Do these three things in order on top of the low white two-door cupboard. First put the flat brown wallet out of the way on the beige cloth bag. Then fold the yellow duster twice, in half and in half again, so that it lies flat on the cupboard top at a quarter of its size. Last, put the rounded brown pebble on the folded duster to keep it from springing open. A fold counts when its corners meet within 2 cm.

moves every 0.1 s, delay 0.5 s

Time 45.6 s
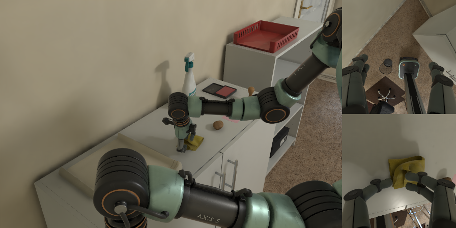C532 R514692497516594531541465584025t500478630i512520631m488521631e585637478 L480636322500600500491500600126t500575645i512426647m488426647e555604329

R494496485487500506500
R494495484487500506500
R495492485488500506500
R496488488490500505500
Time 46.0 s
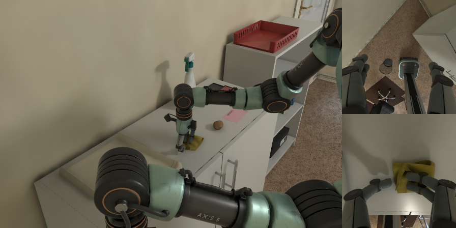C532 R512695497504600507543492590026t500478629i512521631m488521631e590634489 L480636322500600500491500600126t500575645i512426647m488426647e555604329

R499483494495497503500
R502480499499493501500
R503484502501488501500
R503490503503484501500
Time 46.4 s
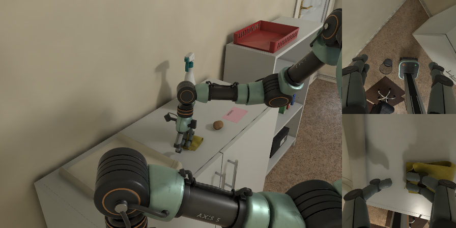C532 R509694490494599487543514589026t500478629i512521631m488521631e592633493 L480636322500600500491500600126t500575645i512426647m488426647e555604329

R504493504503481501500
R504494504503481501500
R505494504503481501500
R505494504503481501500
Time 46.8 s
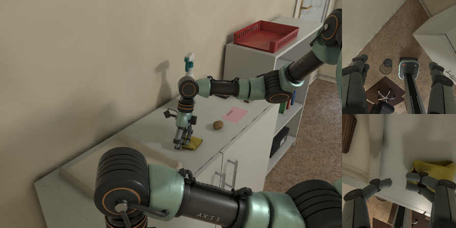C532 R508688487491597479538523590026t500478629i512521631m488521631e593631497 L480636322500600500491500600126t500575645i512426647m488426647e555604329

R505494505503481501500
R505494505503481501500
R505494504503482501500
R505494504503481501500
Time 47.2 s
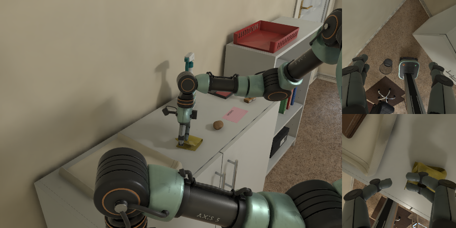C532 R509685489494598481513520597026t500478629i512521631m488521631e592629498 L480636322500600500491500600126t500575645i512426647m488426647e555604329

R506494504504481501500
R505494505504482502500
R505494505503482501500
R506494504503481501500
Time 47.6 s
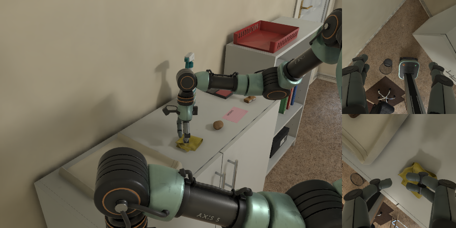C532 R510683491498599484485516598026t500478629i512521631m488521631e592629499 L480636322500600500491500600126t500575645i512426647m488426647e555604329

R505494504503481501500
R505494504503481501500
R505493504503481501500
R506494505503482501500
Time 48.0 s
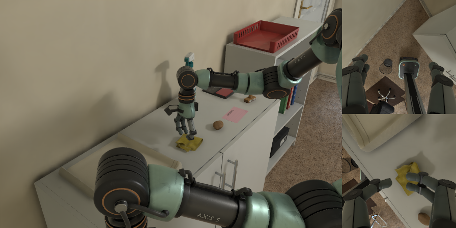C532 R512680494500599489458510590026t500478629i512521631m488521631e592628500 L480636322500600500491500600126t500575645i512426647m488426647e555604329

R506494505503481501500
R505494504503482501500
R505495504503483501500
R504496503502487501500
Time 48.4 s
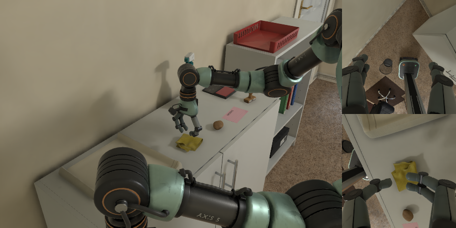C532 R514678496501600493435506575026t500478629i512521631m488521631e593627501 L480636322500600500491500600126t500575645i512426647m488426647e555604329

R503497501501493501500
hold
hold
hold
